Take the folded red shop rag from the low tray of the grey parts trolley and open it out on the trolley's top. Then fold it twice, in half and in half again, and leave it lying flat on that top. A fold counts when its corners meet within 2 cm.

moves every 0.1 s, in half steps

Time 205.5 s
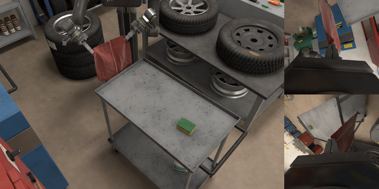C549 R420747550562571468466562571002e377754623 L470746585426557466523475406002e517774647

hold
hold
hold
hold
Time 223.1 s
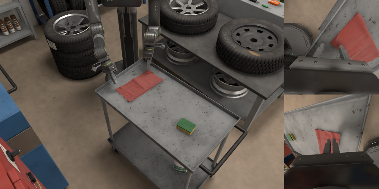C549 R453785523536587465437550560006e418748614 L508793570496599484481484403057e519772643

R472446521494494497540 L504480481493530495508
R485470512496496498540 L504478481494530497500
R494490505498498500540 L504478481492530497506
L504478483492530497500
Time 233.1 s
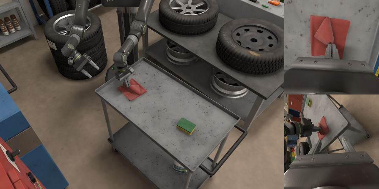C549 R420778536571562466430568479070e381758627 L472797524515598485425501434003e492736600

L498506502
hold
hold
hold
hold
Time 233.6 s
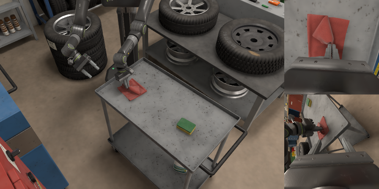C549 R420778536571562466430568478070e381758627 L472798523515598484425500434003e491736600

L505496506
hold
hold
hold
L503506506496500504511
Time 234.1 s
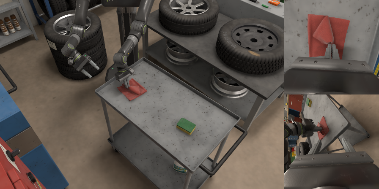C549 R420778536571562466430568478070e381758627 L472798523515598484425500434003e492736601

L501514508495502507515
L496510504495502507500
L492502497495502509520
L487500491493502509500
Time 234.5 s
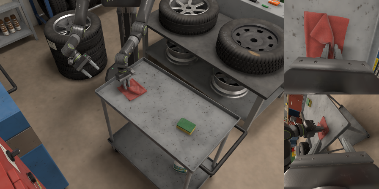C549 R420777536571562466430568478070e381758627 L471800523509598480425493435023e493740603

L482498486491500509506
L476494483489500513500
L476494481488502515505
L476494481484504516500
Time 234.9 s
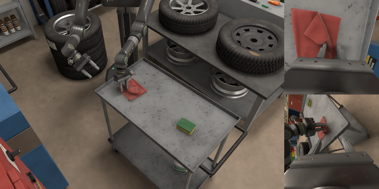C549 R420778536571562466430568478070e381758627 L466800519501596473425483436034e492739602

L475492479484504516504
L474492479484502518500
L473488477484502518500
L474482481488502515500
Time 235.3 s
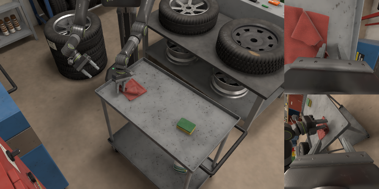C549 R420778536571562466430568478070e381758627 L459799513487591461428464441038e493740603

L480470482491502509516
L504458496502500500500
L531448511511500491520
L555448520515498486500
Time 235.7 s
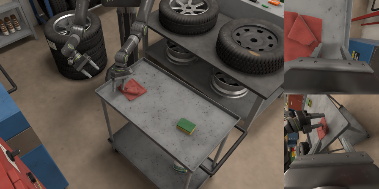C549 R420778536571562466430568478070e381758627 L458792511485591460428463441061e493738601

L568458529519498486521
L572464532519498486500
L570470532515498486514
L562476529513498489500
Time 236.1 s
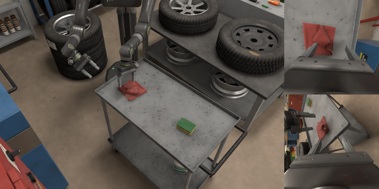C549 R420778536571562466430568478070e381758627 L472783516495596472426478437096e499740601

L549480523511498491500
L530488515
L511496507502500498500
hold
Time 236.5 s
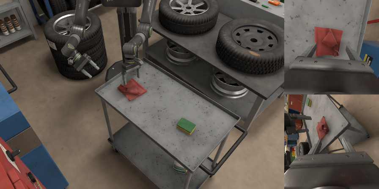C549 R420778536571562466430568478070e381758627 L480780520501597477425485435100e501741601

hold
hold
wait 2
L500500502
hold
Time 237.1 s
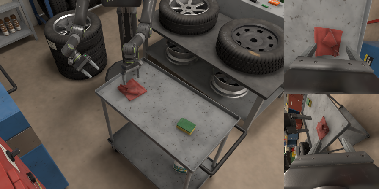C549 R420777536571562466430568478070e381758627 L480780520501597477425486435100e501741601

hold
hold
L505502506496494504497
L507506507493488511500
L509508507490482515500
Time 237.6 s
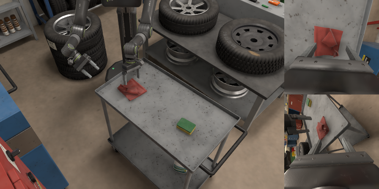C549 R420778536571562466430568478070e381758627 L481781520498597475429481432100e502744603

L511510507486478518500
L511512509484476520488
L511512509486476520482
L511512509486476520500
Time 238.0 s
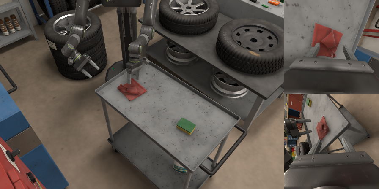C549 R420778536571562466430568478070e381758627 L482783521491593465444466425079e506752610

L511512509484476520494
L511512509484476520500
L511514507484478520497
L509522507486482518500
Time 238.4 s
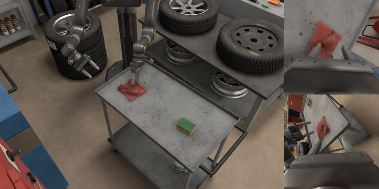C549 R420777536571562466430568478070e381758627 L485787523484586451467448421070e509759619

L506532503487488513500
L502538498487494508500
L499536492488498503500
L494520483
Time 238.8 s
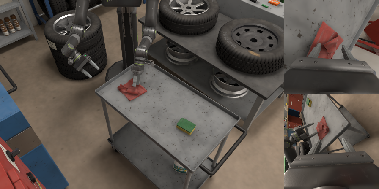C549 R420777536571562466430568478070e381758627 L485794522482579442476439424070e510763625

L491506475
L491498471
L491496469
L490494467
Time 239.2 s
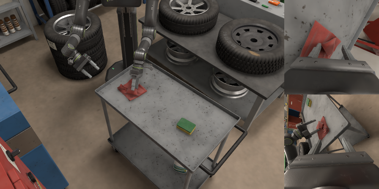C549 R420778536571562466430568479070e381758627 L483796516482579442475439425070e509759619

L490494465
L488494463
L488494463
L490494463
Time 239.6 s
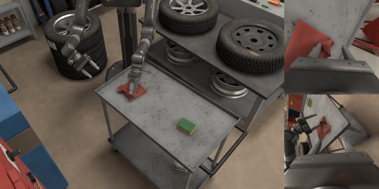C549 R420778536571562466430568478070e381758627 L480795506482579442475439425070e508752610

L490496463
L488496463
L488496463
L491496471
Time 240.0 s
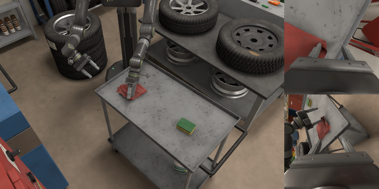C549 R420778536571562466430568478070e381758627 L477795497482579442475439425070e505741600

L494496481
L499496492
hold
hold
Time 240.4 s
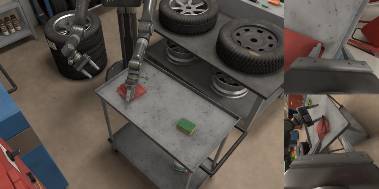C549 R420778536571562466430568478070e381758627 L476795493482579442475439425070e504734595

hold
hold
hold
L499496510
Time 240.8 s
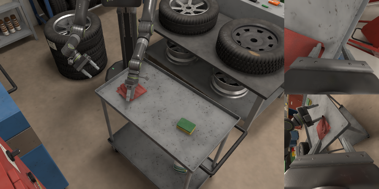C549 R420778536571562466430568478070e381758627 L476795493482579442475439425070e504734595

hold
hold
hold
L503496506
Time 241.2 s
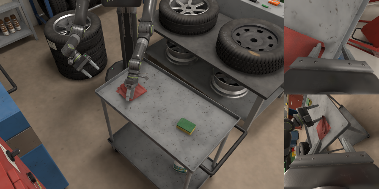C549 R420777536571562466430568478070e381758627 L476795494482579442475439425070e504735596

L503496506500500500489
L502498504494500503500
L500498498487500506473
L499494492481500506500
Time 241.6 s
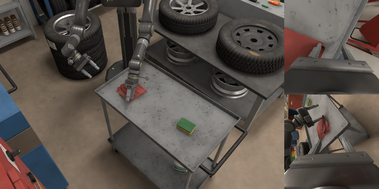C549 R420778536571562466430568478070e381758627 L476795493480576438477435428062e504737597

L496486486477500509477
L495478492487498509500
L494466503501492510500
L491470511511488513500
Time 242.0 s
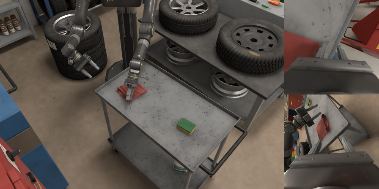C549 R420778536571562466430568478070e381758627 L475791491477569431483428433039e505740599

L486486518518484516495
L484494518518482520500
L484496518519480522500
L486496518521480522500
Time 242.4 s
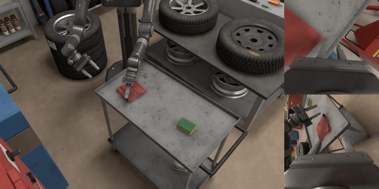C549 R420778536571562466430568478070e381758627 L471789494476575438503437422034e504739599

L484496518520480520496
L484498520518482520500
L486500522518482520500
L490504523519480522500
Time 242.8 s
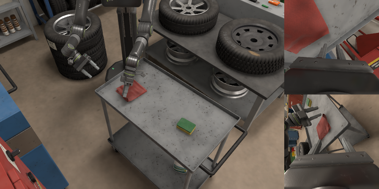C549 R420778536571562466430568478070e381758627 L468789497473579445522449417030e503737597

L490506523519480522500
L493510525518480520500
L493508525518480520496
L491510525519482522500
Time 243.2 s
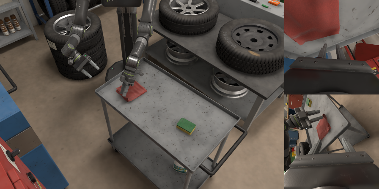C549 R420778536571562466430568478070e381758627 L465791501468582452542467416030e503738598

L492508523519482522495
L493508525518480520500
L493506525516480520500
L492506523516484518500
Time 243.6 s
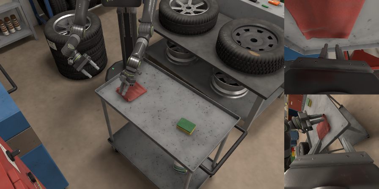C549 R420778536571562466430568478070e381758627 L463794505461582458559487420025e504740600

L496506519514486515500
L497500510507492509500
hold
L502498504500500502500
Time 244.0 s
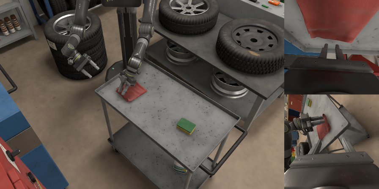C549 R420778536571562466430568478070e381758627 L462795508457582462566500425025e504740600

L503498506
L503496506500500500500
L500496504
hold
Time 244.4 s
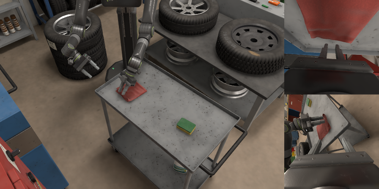C549 R420777536571562466430568478070e381758627 L462795508457582462566500425025e505741600

L500498504
L503506506
L505518506500500500503
L505528508
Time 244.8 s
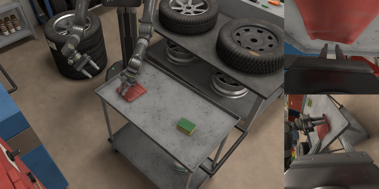C549 R420777536571562466430568478070e381758627 L462798508457582462566500425025e504740600

L507532507
L505532508
L503524506
L503520510500498498500
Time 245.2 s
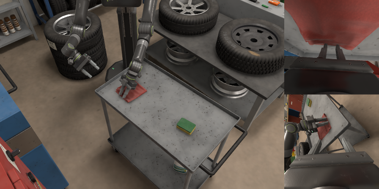C549 R420777536571562466430568478070e381758627 L463803508456581461566500425028e504737598

L505518511502498498495
R502502498500498500500 L505514511
L505512509504500498494
R502498500500500500500 L505510511
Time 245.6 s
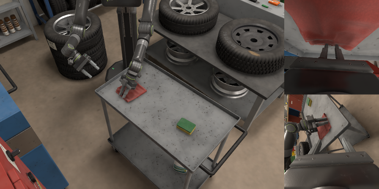C549 R420778536571562467430568478070e382758627 L463803508457581461566499425022e504737598

L503508512502500500495
R500498502
L505506511502500498493
hold
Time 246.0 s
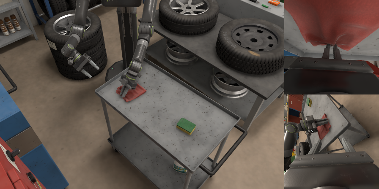C549 R420778536571562466430568478070e381758627 L463803508457581461566499425011e504739599

L503506508502500500497
hold
L505506509
L503506510502500498495
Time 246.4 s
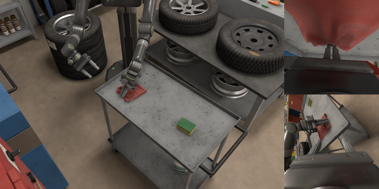C549 R420777536571562466430568478070e381758627 L463803508457581461566500425006e504739599

L503508508
R502498502
hold
hold
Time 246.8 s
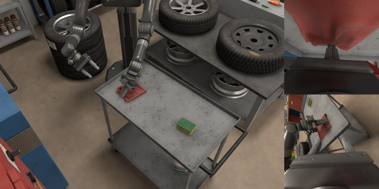C549 R420777536571562466430568478070e381758627 L463803508457582461566499425002e504738598

L503494510498500504500
L505480511495500507500
L508464513493500509500
L510456517491502511500
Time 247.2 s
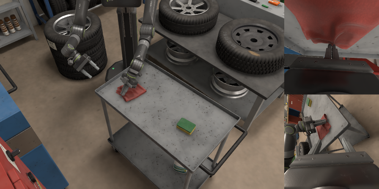C549 R420778536571562467430568478070e381758627 L464799509454579459567500425002e506745603

L514454521489502513500
L517458522489500513500
L519466526491500511500
L523474528
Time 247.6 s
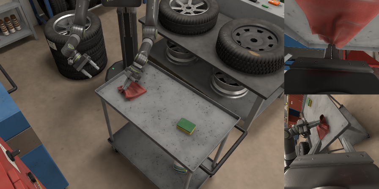C549 R420778536571562467430568478070e381758627 L467790514447571453566500425002e512754612

L523480526498500502500
L519486522
L509492513
hold
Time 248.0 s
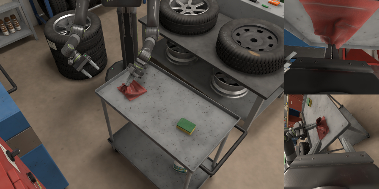C549 R420777536571562466430568478070e381758627 L471787518446570453566500425002e515758616

L500498502
hold
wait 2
L500498500
L500500498
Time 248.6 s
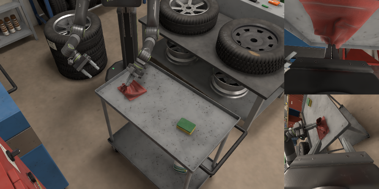C549 R420777536571562466430568478070e381758627 L471787518446570453566500425002e515758616

hold
hold
hold
L507492507496500504500
L514486515493500509500
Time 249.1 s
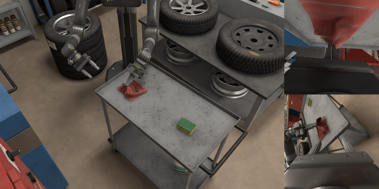C549 R420778536571562466430568478070e381758627 L471787518446569452566500425002e515758616

L518484518491502509500
L520484520489502509500
L523486524489500511500
L523490524491500511500
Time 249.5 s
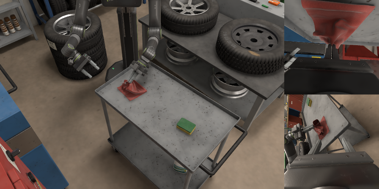C549 R420778536571562466430568478070e381758627 L476784522441561447566500425002e520763622

L521494522493500509500
L516496518495500507500
L509498511
hold
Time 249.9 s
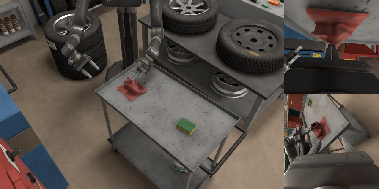C549 R420777536571562466430568478070e381758627 L479783525438556445566500425002e524765627

hold
hold
hold
hold
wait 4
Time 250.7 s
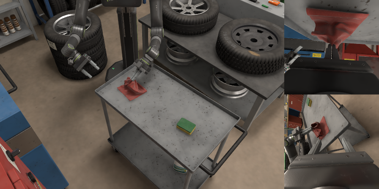C549 R420778536571562466430568478070e381758627 L479783525438556445566500425002e524765627

L502496504
L507488507496500502500
L513478513494500505500
L518470518493500507500
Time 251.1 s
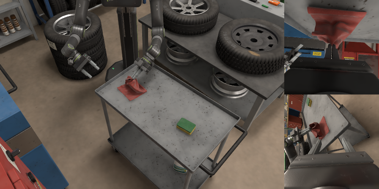C549 R420778536571562466430568478070e381758627 L481780527437553444566500425002e526766629

L520464520493500509500
L523462524493500509500
L523462524
L525472523498500502500
